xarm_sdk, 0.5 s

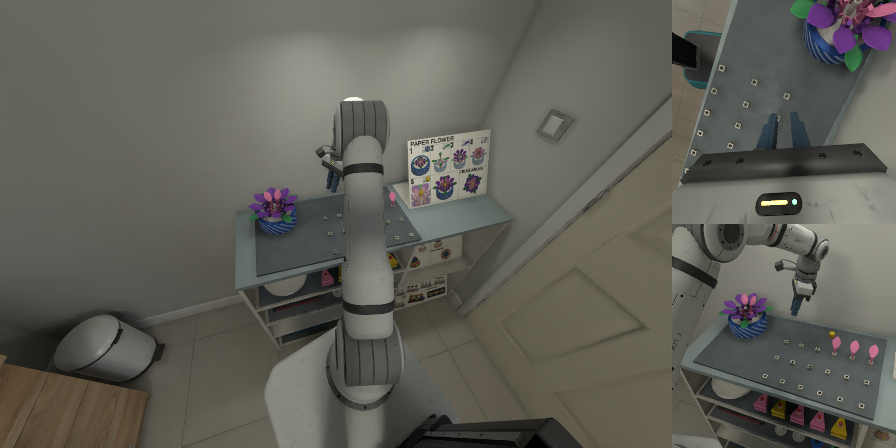R 606 -237 173, -7 29 -96, 98 21 0, 18. Camera -8 109 724, 58 -35 -73, -51 -86 0
arm.set_servo_cartesian([606.1, -237.3, 172.6, -179.8, -17.1, 102.1])
arm.set_gripper_position(137)

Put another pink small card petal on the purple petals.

arm.set_servo_cartesian([561.2, -350.0, 125.0, -180.3, -17.2, 149.4])
